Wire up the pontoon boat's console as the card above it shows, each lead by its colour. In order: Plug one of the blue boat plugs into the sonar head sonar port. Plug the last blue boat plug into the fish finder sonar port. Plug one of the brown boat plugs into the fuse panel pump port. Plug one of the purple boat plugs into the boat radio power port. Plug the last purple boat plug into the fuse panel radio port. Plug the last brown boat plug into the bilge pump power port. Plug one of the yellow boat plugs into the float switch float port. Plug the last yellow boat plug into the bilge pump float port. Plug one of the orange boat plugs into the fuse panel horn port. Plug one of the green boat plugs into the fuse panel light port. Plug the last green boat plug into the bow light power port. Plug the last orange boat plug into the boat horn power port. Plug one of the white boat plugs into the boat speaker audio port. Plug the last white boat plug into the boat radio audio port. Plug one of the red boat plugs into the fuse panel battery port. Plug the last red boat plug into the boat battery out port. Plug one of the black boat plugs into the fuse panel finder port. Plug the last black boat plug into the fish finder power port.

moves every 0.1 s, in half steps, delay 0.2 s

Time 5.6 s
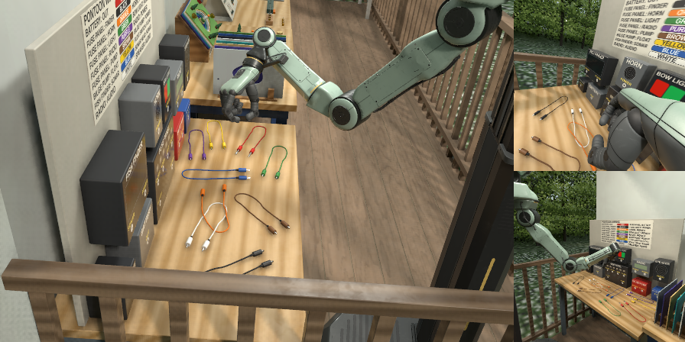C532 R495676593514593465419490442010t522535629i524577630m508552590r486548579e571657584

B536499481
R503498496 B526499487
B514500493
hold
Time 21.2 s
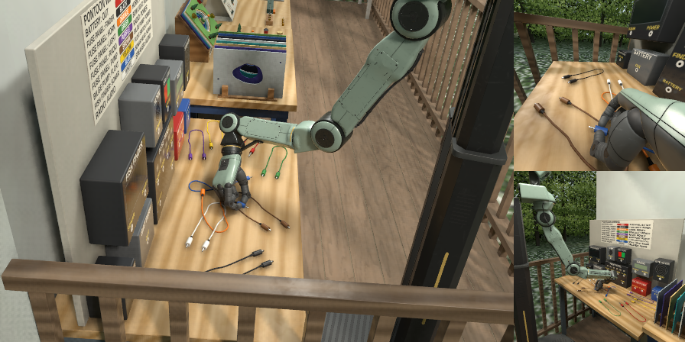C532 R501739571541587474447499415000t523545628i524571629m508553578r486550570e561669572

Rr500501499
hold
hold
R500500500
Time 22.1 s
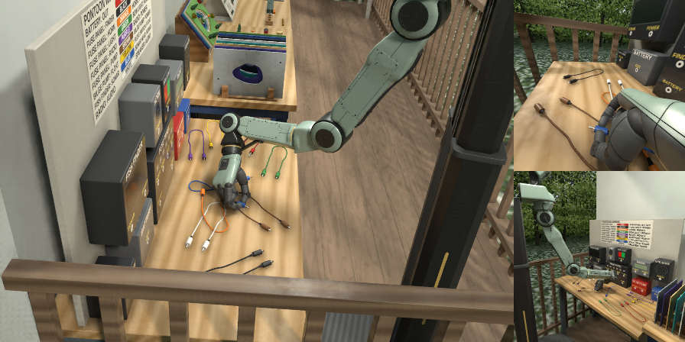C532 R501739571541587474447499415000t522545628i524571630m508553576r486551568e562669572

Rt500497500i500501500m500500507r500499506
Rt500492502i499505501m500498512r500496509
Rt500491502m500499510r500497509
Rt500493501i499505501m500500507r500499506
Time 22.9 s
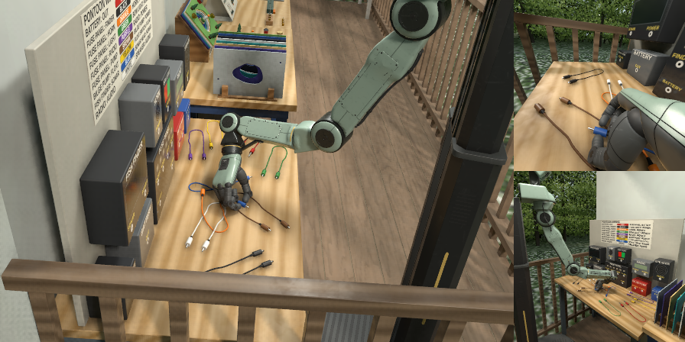C532 R501739571541588474447499415010t522535629i524576630m508553589r487548579e561669572

R491502505t500501500i500501501
Rt500505500i500496500
R497504502
R500506500i500495500
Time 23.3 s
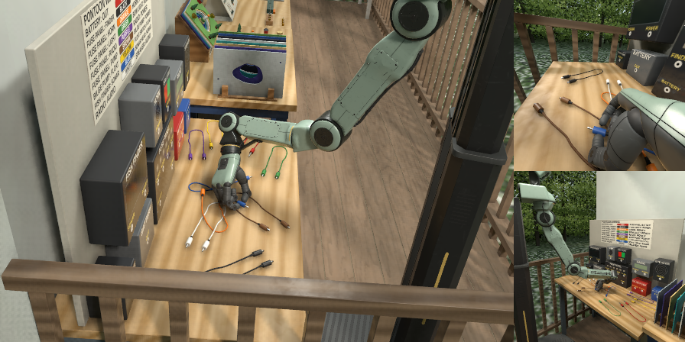C532 R500738571541588474447499415010t522536628i523578630m508553589r487548580e560669573

Ri500496500
Ri500501500
hold
Rt500502500
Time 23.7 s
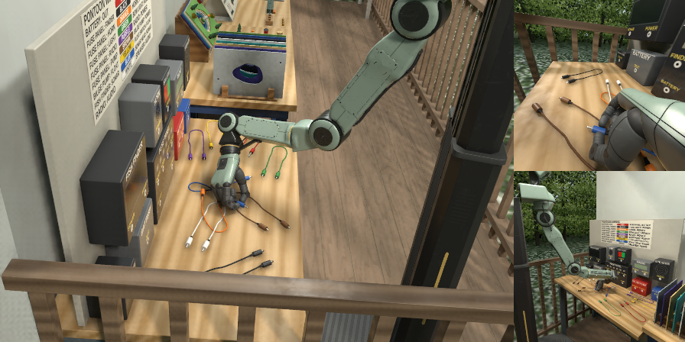C532 R499739571540588474447499415003t522541628i524574630m508553589r487548580e560668573

Rt500503500
Rt500503500
Rt500503500
Rt500503500
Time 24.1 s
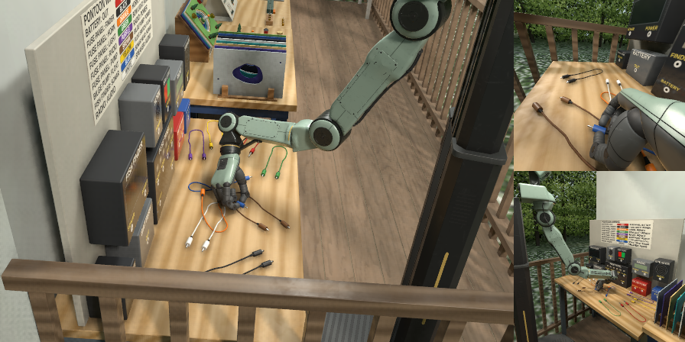C532 R500739571540588474447499415002t522543629i524575629m508553589r486548580e560668573

hold
Rt500499500i500500501
R500492500t500502498i500496499m500500498r500500497
R500476500t501505496i501493498m500499496r500500496
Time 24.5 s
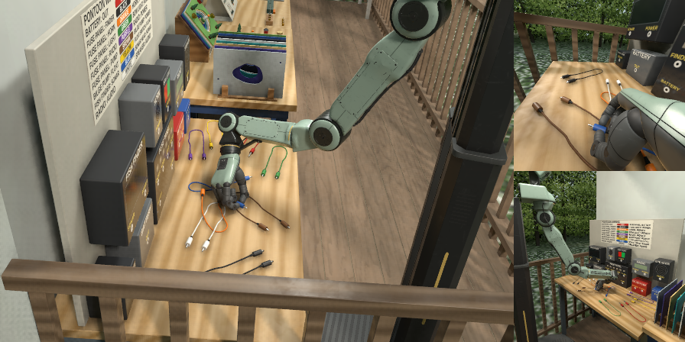C532 R500739571540588474447499415000t522545629i524575629m508553589r486548580e560668573

R502452496t501506497
R502434492t501506497i501494498m500500496r500500496
R500426488502506503500t501507497m500500496
R501426486504510507500i501493497m500500496r500500497
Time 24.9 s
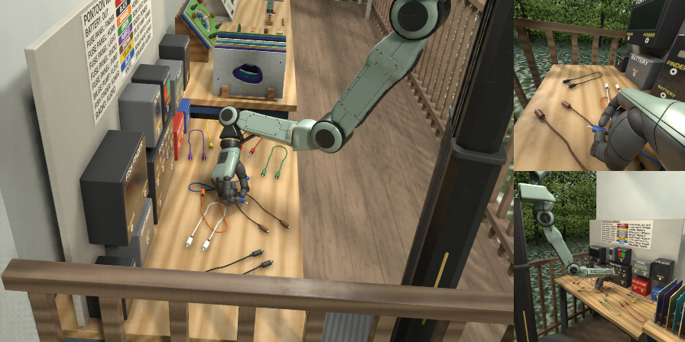C532 R500731571540588474446499416000t522545628i524573630m508552586r486548576e562669572

R503424485503512510500t501508496m500500496r500501497
R504416479501514513500i501492497m500500496r500501497
R505410476498518517500m500500496r500501497
R504402475496518518500m500500497r500501497
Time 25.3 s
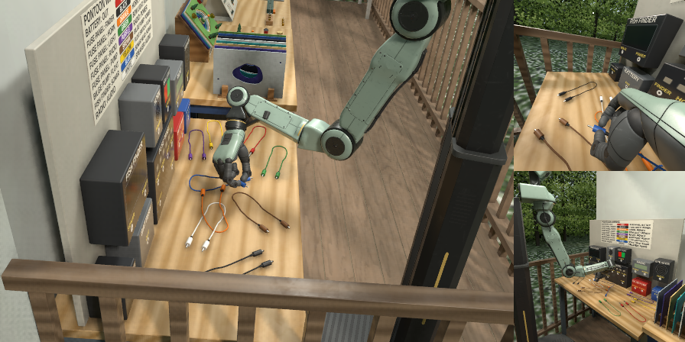C532 R500714568532591474440498420000t522545628i524573630m508552581r486549572e569673568

R503392473492518518500
R502384471487516517500m500501498r500501498
R502382471483512514500
R500382472479510512500
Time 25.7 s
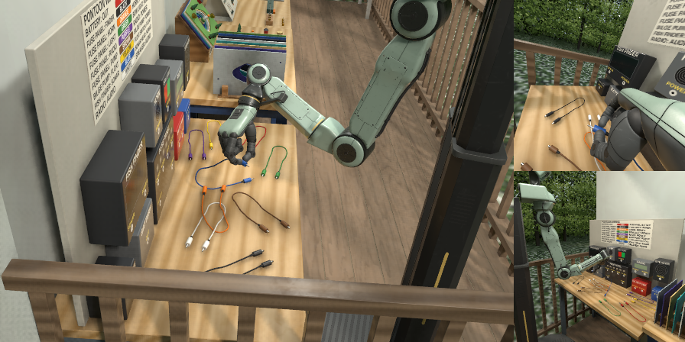C532 R500691561514594468431486429000t522545628i524573631m508552577r486550569e576675564

R501384469477506508500
R501386469476506502500
R498388469478512494500
R497388467480518486500
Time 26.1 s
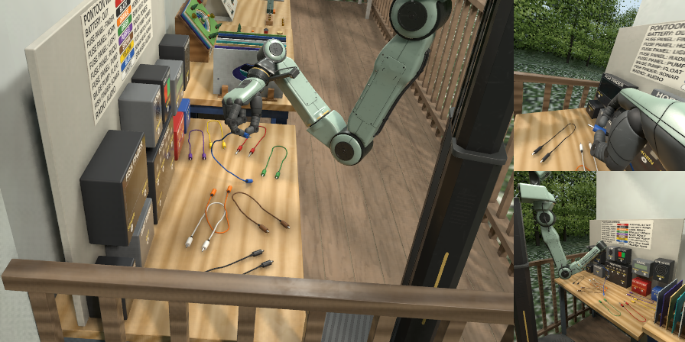C532 R500664554504589454428471437000t522545628i524572630m508553576r486551568e575675565

R498386460483524482500
R497388454482526480500
R492392442483528482500
R485410430486530483500
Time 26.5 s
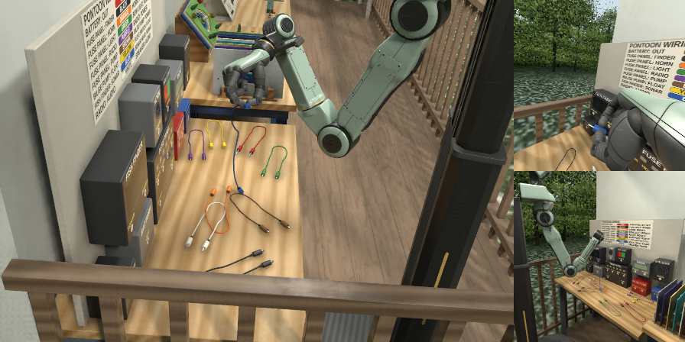C532 R499639546504582443416472453000t522545628i524572630m508553576r486551568e567672569

R474450418489530485500
R469484414491532489500
R472512422498534488500
R477534435504534486500
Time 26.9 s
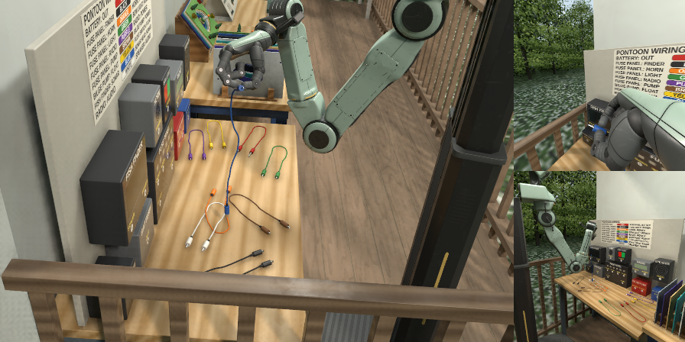C532 R495624529500576435405480476000t522545628i524572630m508553576r486551568e555667568

R476548442505534485500
R476558445507534480500
R473568444508534474500
R469576442508536470500
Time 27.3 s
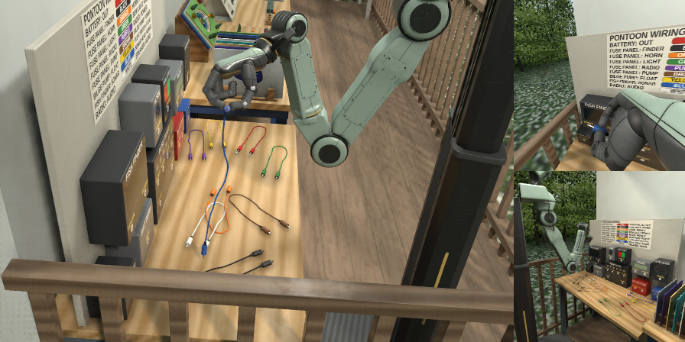C532 R489631515493578438400492501000t522545628i524572630m508553576r486551568e557670554

R471586441507540464500
R471594441506544462500
R470600443505546465500
R469604446502548471500
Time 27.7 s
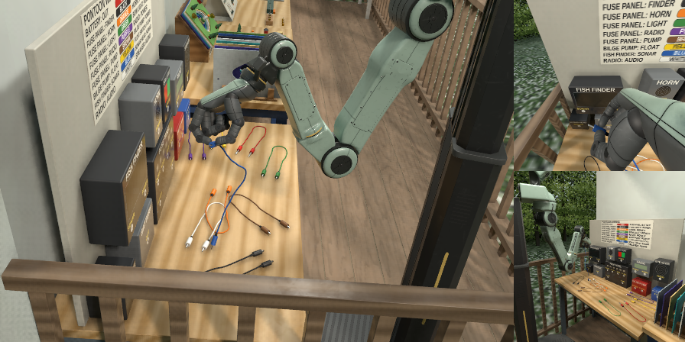C532 R482649502497582443406517530000t522545628i524572630m508553576r486551568e560671542

R470608448499550482500
R471612450497552490500
R472614451494552494500
R473614453493552495500
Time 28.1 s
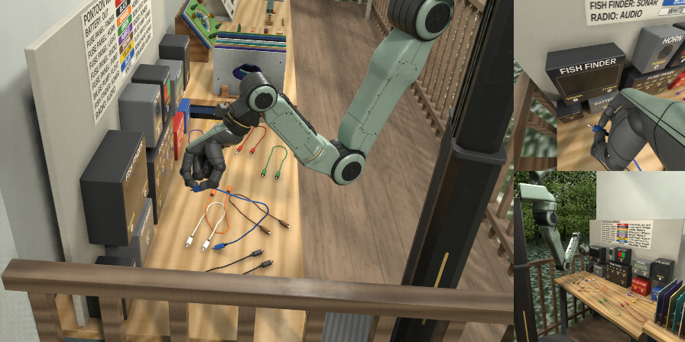C532 R475672489492583444428534561000t522545628i524572630m508553576r486551568e563671535

R473612453493552495500
R472608454493550495500
R472602459492548498500
R474596462493544499500
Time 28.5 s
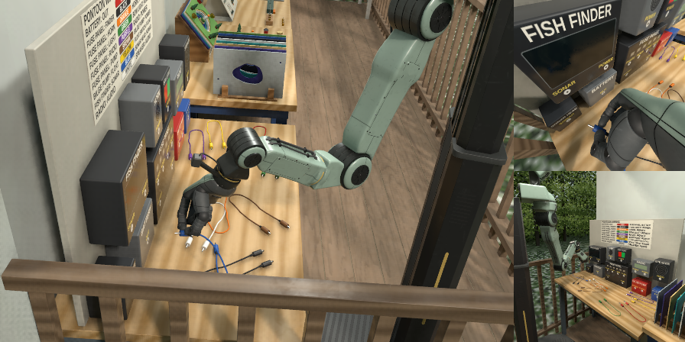C532 R469693480476580446455540580000t522545628i524572630m508553576r486551568e567671531

R475584468493538499500
R473574474493536499500
R473572476495534499500
R465564483495526499500
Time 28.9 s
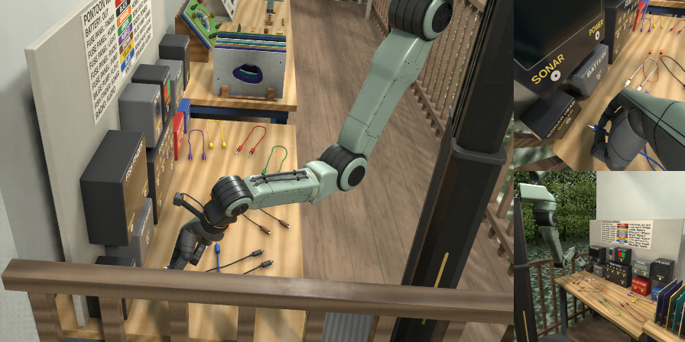C532 R461716470457577453487546588000t522545628i524572630m508553576r486551568e562668523

R456552491496520498500
R465536499499514498500
R482518501500506500500
R495508503
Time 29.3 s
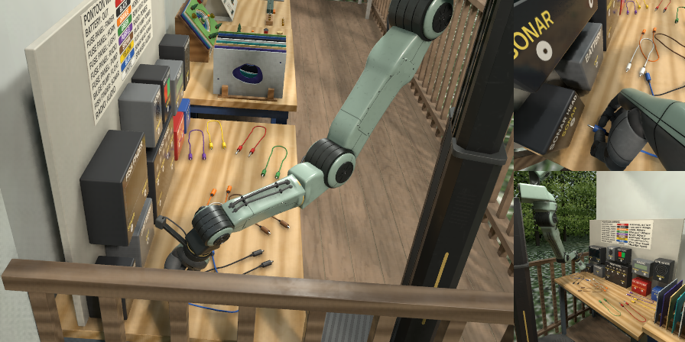C532 R452728467449576459504550587000t522545628i524572631m508553576r486551568e552660515

Rt501509496i501492496m500501500r500501499
hold
hold
hold
